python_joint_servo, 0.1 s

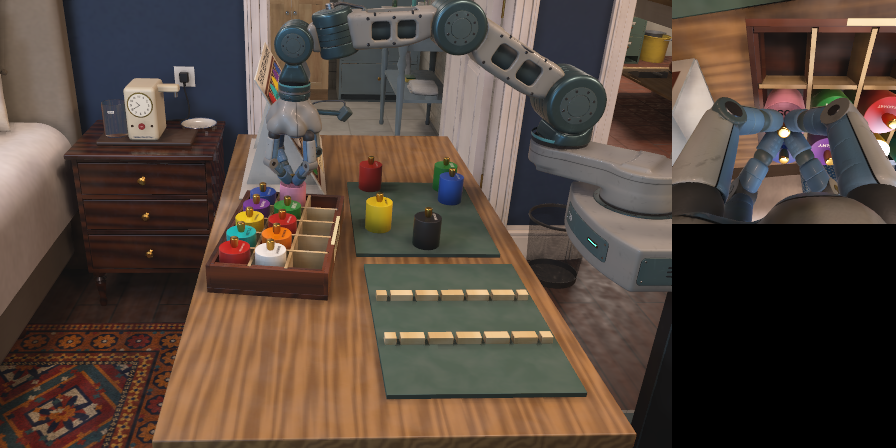R joints 43 -44 52 52 7 75 -42, 702 -118 105, 2 -3 -100, 80 61 0, 9, tips 0 -14 154, 14 0 154, 0 13 154, -14 0 154. Torso joints 598. Base. Camera 684 1111 585, -5 -90 -43, -100 4 2
arm.servo_j([0.744, -0.765, 0.908, 0.912, 0.114, 1.302, -0.740])
arm.gripper.move(0.009)
arm.move_thumb(0.000, -0.014, 0.154)
arm.move_index(0.014, 0.000, 0.154)
arm.move_middle(0.000, 0.013, 0.154)
arm.move_ring(-0.014, 0.000, 0.154)
torso.move(0.598)
base.move(0.000, 0.000, 0.000)

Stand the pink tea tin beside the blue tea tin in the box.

arm.servo_j([0.749, -0.769, 0.914, 0.920, 0.107, 1.288, -0.735])
arm.gripper.move(0.000)
arm.move_thumb(0.000, -0.010, 0.152)
arm.move_index(0.003, 0.000, 0.148)
arm.move_middle(0.000, 0.004, 0.148)
arm.move_ring(-0.004, 0.000, 0.148)
